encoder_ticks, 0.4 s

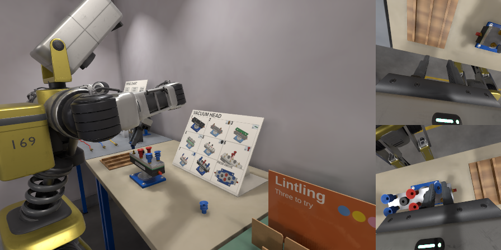R joints 95 -12 -99 61 -51 89 -101, 339 144 156, -50 8 -86, 16 99 0, 17. L joints 118 85 -106 131 100 -97 38, 305 323 190, 0 0 -100, -15 -99 0, 44. Torso joints 408. Base. Camera -137 -681 405, 70 69 -20, 70 -71 -5
3129,1910,924,2742,1467,3059,904,17,3396,3011,836,3538,3183,943,2477,44,408,0,0,2048

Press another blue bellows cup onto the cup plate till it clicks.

3122,1911,914,2750,1454,3045,906,0,3396,3011,837,3538,3183,943,2477,44,408,0,0,2048
